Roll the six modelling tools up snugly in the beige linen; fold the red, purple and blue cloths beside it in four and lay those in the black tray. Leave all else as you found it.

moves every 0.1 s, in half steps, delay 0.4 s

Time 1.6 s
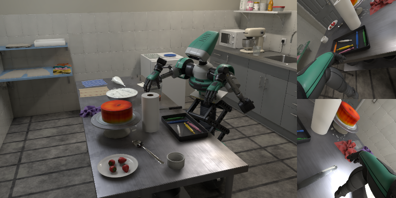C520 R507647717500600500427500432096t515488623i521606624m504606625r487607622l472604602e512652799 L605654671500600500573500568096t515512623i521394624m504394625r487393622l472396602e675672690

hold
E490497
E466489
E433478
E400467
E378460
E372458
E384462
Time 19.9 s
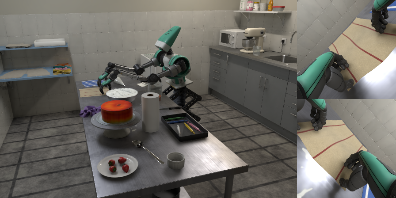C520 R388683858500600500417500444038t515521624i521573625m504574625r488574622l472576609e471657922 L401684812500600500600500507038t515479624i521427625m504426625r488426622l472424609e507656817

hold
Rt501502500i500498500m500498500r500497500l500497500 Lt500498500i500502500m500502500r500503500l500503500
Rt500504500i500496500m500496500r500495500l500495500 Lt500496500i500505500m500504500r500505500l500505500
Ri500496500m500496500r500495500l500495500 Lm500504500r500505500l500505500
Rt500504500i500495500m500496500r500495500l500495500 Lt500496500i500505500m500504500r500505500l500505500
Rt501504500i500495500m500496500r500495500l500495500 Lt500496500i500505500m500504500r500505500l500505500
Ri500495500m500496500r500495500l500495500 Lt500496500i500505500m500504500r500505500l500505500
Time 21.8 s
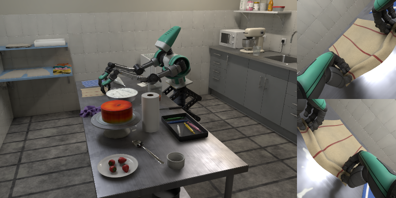C520 R388683858500600500417500444007t515534624i521556625m504557625r488551622l472552610e471657922 L401683812500600500600500507006t515465624i521446626m504443625r488448622l472447609e507655817

Rt500504500i500496500m500495500 Lt500493500m500505500
Rt500505500i500495499m500495500 L499512497t500497499i499503499m500505500
Rt500502499i499497499m500499499 Lt501492497i499506498m500501499
Rt500508498i499495498m500498499 Lt502487496i498508497m500502498
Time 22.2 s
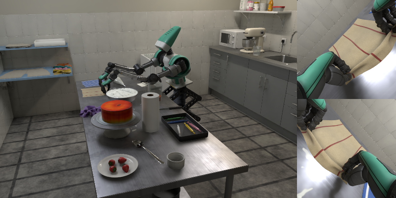C520 R388683858500600500417500444000t515538624i521552625m504552625r488547622l472549609e471657922 L402683812500600500600500507000t515462625i522450626m504448625r488452622l472451609e507655817

Rt501512496i499492497m500496498 Lt502483495i498509497m500503498
Rt501514496i499491497
hold
hold
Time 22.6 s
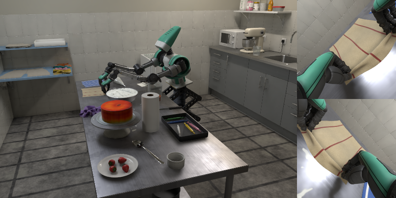C520 R388683858500600500417500444000t515538625i522551626m504549626r488547622l472549609e471657922 L401683812500600500600500507000t514463625i522450626m504450626r488453622l472451609e507655818

hold
hold
Rt502522492i498487495m501494497 Lt503475490i499514494m501505497
Rt504532484i497481491m501491495 Lt505465483i498519491m501508495
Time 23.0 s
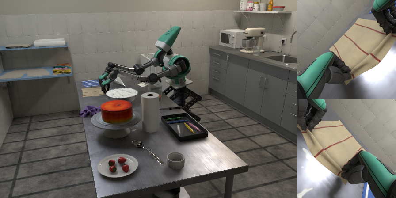C520 R388683858500600500417500444000t515539625i522551626m503548626r488547622l472549609e471657922 L401683812500600500600500507000t514462626i521450626m504450625r488453622l472451609e507655818

Rt504535482i497479490m501490495 Lt505462481i496520490m501509495
Rt505535482
hold
hold
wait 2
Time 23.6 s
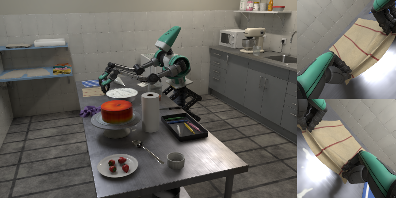C520 R388683858500600500417500444000t515541624i522551626m502547625r488547622l472549609e471657922 L401683812500600500600500507000t513460625i522451625m504450625r488453622l472451609e507655818

R497508501 L499510496
R497506501 L499506497
R497502501 L499502496
R499496502 L499496496
R499488502i496478490 L501486496
R501478504 L503478497
R502468505m503491495 L505468498
R504464506t504535482 L508462496
R506458506 L510456497
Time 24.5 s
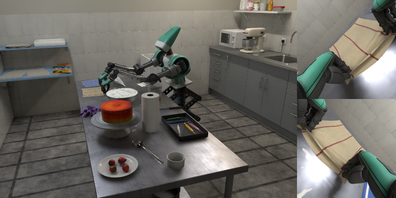C520 R388683858501600500417501444000t515541624i522552626m502547625r488547622l472549609e471657922 L401683812501600500600499507000t513459625i522451625m504449625r488453622l472451609e507655817

R508456507 L513454500
R506458506 L513456498
R504466506 L510462497
R504474506 L508472496
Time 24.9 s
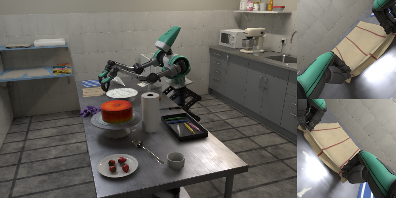C520 R389675858500600500417500444000t515541624i522552626m503547625r488547622l472549609e470655922 L402675812500600500600500507000t513459625i522451625m504449625r488453622l472451609e506653817

R502482507 L506482496
L504492495
hold
hold
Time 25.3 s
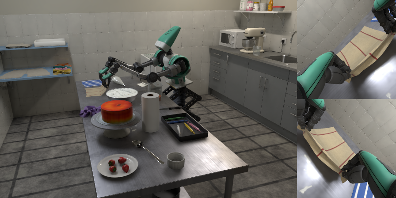C520 R390668858500600500417500443000t515541625i523552626m503547625r488547622l472549609e469652922 L404668812500600500600500507000t513459625i522450625m504449625r488453622l472451609e506651816

hold
R501494504 L505492498
R504484506 L506484500
R508470507 L512472502
R512458508 L516462503
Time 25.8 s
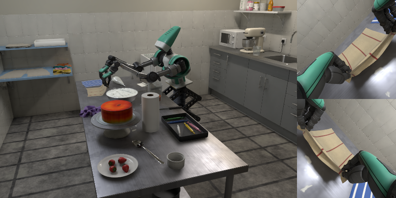C520 R390666859500600500418500443000t515541625i523552626m503547625r488547622l472549609e469652922 L405666812500600501600500507000t513459625i522450625m504449625r488453622l472451609e506651816

R520446509 L521450505497500501500
R526438511e492482512 L525442507
R530436512e486476523 L532438507e505482479
R533436514e483470530 L535438508e509474467
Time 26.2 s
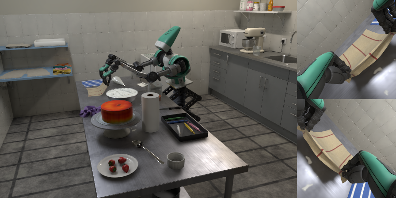C520 R392661859500600500417500444000t515541625i523552626m503547625r488547622l472549609e468650922 L406661813500600500600500507000t513459625i522450625m504449625r488453622l472451609e506650815

R535440514e484470535 L539442509e510474465
R535444514e486468535 L540444512e508480477
R531452513e488470530 L537450511e505486487
R526458511e490470524 L531458509
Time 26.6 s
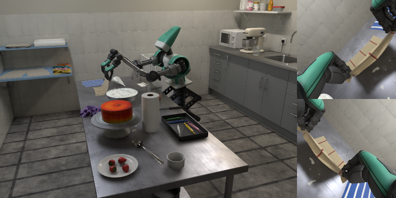C520 R398648861500600500417500444000t515541624i523552626m503547625r488547622l472549609e466646926 L412649815499600499600501507000t513459625i522450625m504449625r488453622l472451609e507647811

R521472507e493478519 L523472506
R513482507e495484513 L513480505
R507490505 L508488503
hold
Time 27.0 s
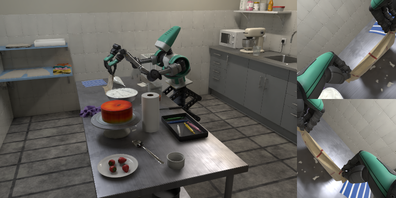C520 R404638863500600500417500444000t515541624i523552626m503547625r488547622l472549609e464640932 L419639818499600499600501507000t513459625i522450625m504449625r488453622l472451609e508644808

hold
hold
hold
hold
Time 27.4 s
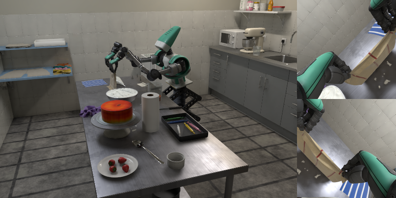C520 R406636864500600500417500444000t515541624i523552626m503547625r488547622l472549609e463638934 L421637819500600499600500507000t513459625i522450625m504449625r488453622l472451609e508643808

R501496503 L503494499
R503486503e505490498 L502484501e502486507
R503470503501502503500e511474493 L504470501e505470510
R504456501e517458493 L504456501e510456514
R506452502e518452491 L504450499499498502500e510448514
R504446501e518446491 L503444499e510442514
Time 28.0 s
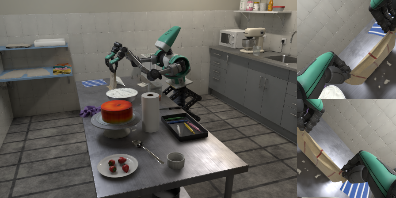C520 R406636864501600500417501444000t515541624i523552626m503547625r488547622l472549609e463638934 L421636819500600499600500507000t513459625i522450625m504449625r488453622l472451609e508642808

R500452500e517448493 L501452498e510446514
R497458501e517452495 L500458500e511450512
R499462502e517454495 L500462500e511452512
R502460501e516452497 L501460498e511448512
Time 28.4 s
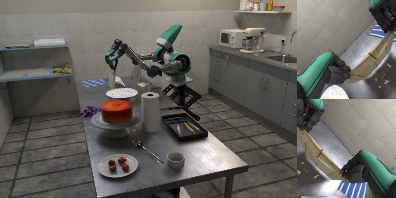C520 R407626864499600501417500444000t515541624i523552626m503547625r488547622l472549609e467627932 L422627819499600499600501508000t513459625i522450625m504449625r488453622l472451609e510631811

R500460500e516452497 L503460499e511448510
R499458502e516452497 L503458499e511448510
R499458502e516450497 L500458500e509448512
R500460500e514452496 L498460499e509448512
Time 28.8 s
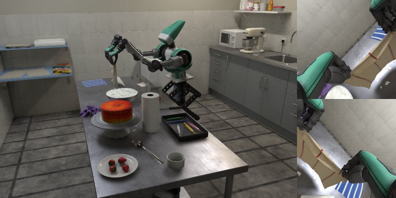C520 R407617864500600501417500444000t515541624i523552626m503547625r488547622l472549609e470617931 L422617819499600499600501508000t513459625i522450625m504449625r488453622l472451609e512620814

R500462500e514452496 L499462497e509450510
R499460502e514452496 L501460498e509450512
R499458502e514450496 L500458500e509448512
R500458500e515448495 L500458500e507446511
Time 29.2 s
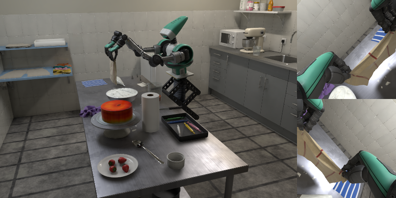C520 R407607864500600501417500444000t515541624i523552626m503547625r488547622l472549609e474606930 L422608819499600499600501508000t513459625i522450625m504449625r488453622l472451609e514609816

R498458499e513448494 L501458498e507446509
R497458501e513448494 L501458498e507446511
R500460500e513450494 L501458498e505446510
R500460500e513450494 L498460499e505446510
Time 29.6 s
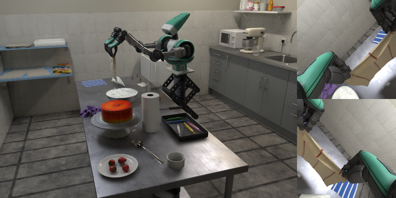C520 R407599864500600501417500444000t515541624i523552626m503547625r488547622l472549609e477595929 L422600819499600499600501508000t513459625i522450625m504449625r488453622l472451609e515598818

R497466501500500500500e510454495 L498466499500500500500e505452510
R497476501e508466496 L501476498e504464508
R500488500e504482495 L501488498e501484504
R500498500e499496496
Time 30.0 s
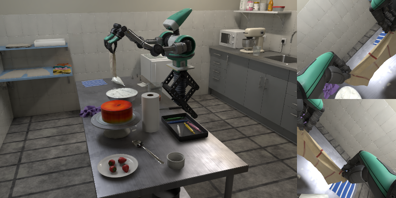C520 R407590864500600501417500444000t515541624i523552626m503547625r488547622l472549609e479584927 L422591819499600499600501508000t513459625i522450625m504449625r488453622l472451609e517587821

Re498502499
hold
L500494500498500499500
hold
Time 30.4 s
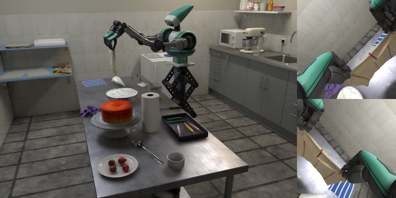C520 R407586864500600501417500444000t515541624i523552626m503547625r488547622l472549609e481579926 L422587819500600499600500508000t513459625i522450625m504449625r488453622l472451609e517582822

R501496503
hold
hold
hold
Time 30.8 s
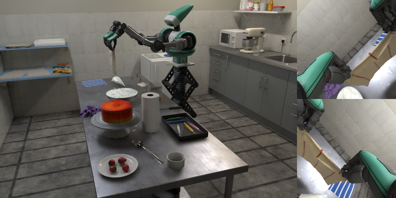C520 R406586864500600501417500444000t515541624i523552626m503547625r488547622l472549609e481580927 L421587819500600499600500508000t513459625i522450625m504449625r488453622l472451609e517582822

hold
hold
E501499
E512499
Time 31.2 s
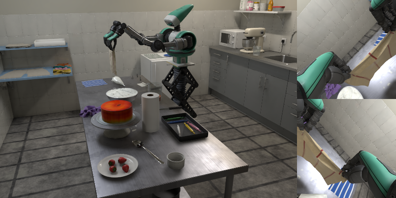C520 R406586864500600501417500444000t515541624i523552626m503547625r488547622l472549609e481580927 L421587819500600499600500508000t513459625i522450625m504449625r488453622l472451609e517582822

E536498
E568496
E600494
E628492
E647492
E658491
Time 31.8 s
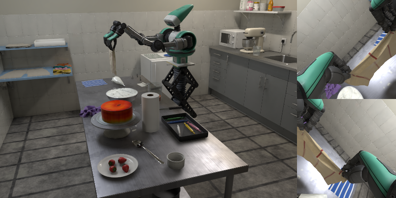C520 R406586864500600501417500444000t515541624i523552626m503547625r488547622l472549609e481580927 L421587819500600499600500508000t513459625i522450625m504449625r488453622l472451609e517582822

E658491
E648491
E628493
E600494
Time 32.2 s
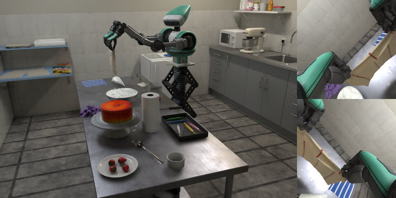C520 R406586864500600501417500444000t515541624i523552626m503547625r488547622l472549609e481580927 L421587819500600499600500508000t513459625i522450625m504449625r488453622l472451609e517582822

E566496
hold
hold
hold
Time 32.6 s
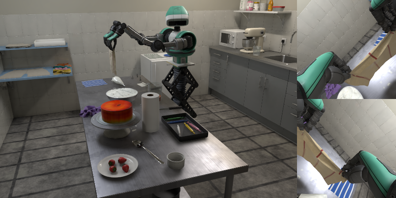C520 R406586864500600501417500444000t515541624i523552626m503547625r488547622l472549609e481580927 L421587819500600499600500508000t513459625i522450625m504449625r488453622l472451609e517582822

hold
hold
hold
hold
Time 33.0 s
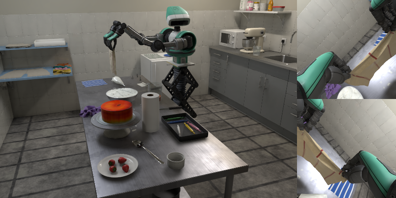C520 R406586864500600501417500444000t515541624i523552626m503547625r488547622l472549609e481580927 L421587819500600499600500508000t513459625i522450625m504449625r488453622l472451609e517582822

R502492500 L502492498
R504484503 L504482501
R508472503 L508470501
R512462504 L510460502502502500500
R514450502498498498500 L514448504
R514442504 L514440504
R514438504 L514436504
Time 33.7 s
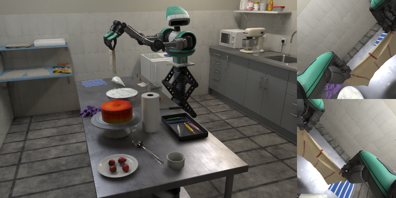C520 R407585864500600501417500444000t515541624i523552626m503547625r488547622l472549609e481578926 L422585819500600499600500508000t513459625i522450625m504449625r488453622l472451609e517580822

R514440504 L514438504
R512446504 L513446506
R512454502 L511454506
R508468501 L508468503
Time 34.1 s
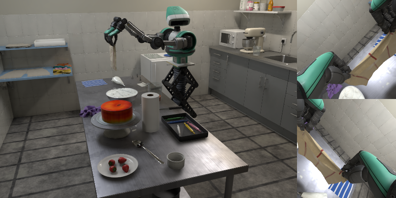C520 R409574865501600500417501444000t515541624i523552626m503547625r488547622l472549609e481571925 L424575819500600500600500507000t513459625i522450625m504449625r488453622l472451609e517573823

R506478501 L506478503
hold
hold
hold
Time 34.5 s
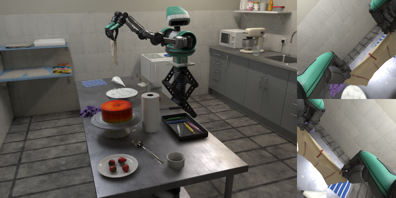C520 R411564865501600500417501444000t515541624i523552626m503547625r488547622l472549609e483563924 L426564820500600500600500507000t513459625i522450625m504449625r488453622l472451609e517565825

R500498500
hold
E491502
E469506
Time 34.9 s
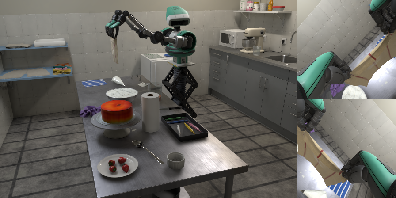C520 R412563865501600500417501444000t515541624i523552626m503547625r488547622l472549609e483563924 L427563821500600500600500507000t513459625i522450625m504449625r488453622l472451609e517565825

E439511
E406517
E377522
E356526
